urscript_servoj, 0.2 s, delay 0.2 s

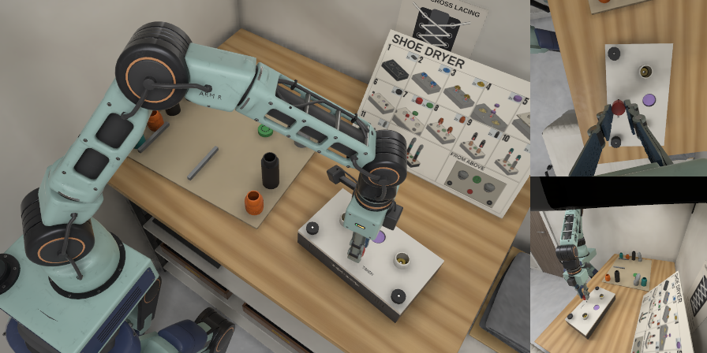R joints 36 36 -27 90 18 59 20, 334 -443 921, 0 0 -100, 100 1 0, 27. Torso joints 305. Base. Camera -115 -528 1746, 49 33 -81, 52 -86 -4
servoj([0.6360, 0.6245, -0.4764, 1.5661, 0.3197, 1.0322, 0.3546])
rq_move(205)
set_torso([0.305])
set_base([0.000, 0.000, 0.0000])

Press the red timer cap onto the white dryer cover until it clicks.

servoj([0.6375, 0.6371, -0.4713, 1.5768, 0.3264, 1.0094, 0.3505])
rq_move(226)
